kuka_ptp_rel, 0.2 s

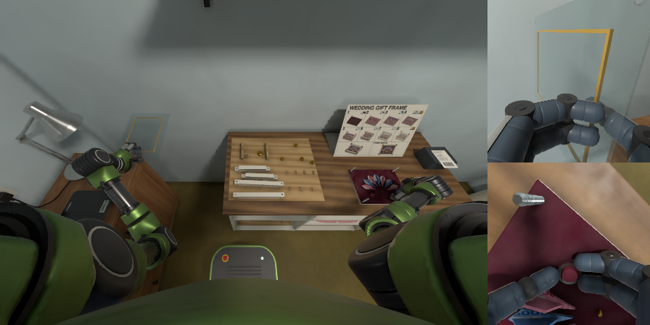R joints 62 35 54 15 -50 158, 421 -789 816, 0 0 -100, -71 71 0, 15, tips 0 -17 129, 12 14 130, -12 15 131. L joints 41 10 116 19 -103 -33, 578 484 1031, 93 0 -38, -38 1 -93, 0, tips 0 24 145, 12 19 116, -12 19 116. Torso joints 632. Base. Head 0 57. Camera 120 -1 1625, 53 0 -85, 0 -100 0

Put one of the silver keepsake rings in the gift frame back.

R: GRIP(20.1)
R: SET_thumb({thumb_x 0.0, thumb_y -2.7, thumb_z 0.0})
R: SET_index({index_x 0.0, index_y 4.0, index_z -0.1})
R: SET_middle({middle_x 0.0, middle_y 4.0, middle_z 0.0})
L: GRIP(0.6)
